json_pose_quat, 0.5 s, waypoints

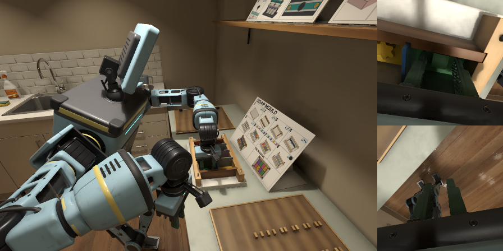R 420 -360 200, 0 0 -100, -24 -97 0, 22. L 478 5 49, 0 0 -100, -97 -23 0, 40. Base. Camera 519 -677 674, -15 86 -49, 99 15 -4
{"right": {"position": [0.420, -0.360, 0.200], "rotation": [0.000, -0.993, 0.122, 0.002], "gripper": 0.022}, "left": {"position": [0.478, 0.005, 0.049], "rotation": [0.001, 0.785, -0.619, 0.003], "gripper": 0.040}, "base": [0.000, 0.000, 0.000]}

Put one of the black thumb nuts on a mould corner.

{"left": {"position": [0.471, 0.050, 0.128], "rotation": [0.002, 0.819, -0.574, 0.000]}}
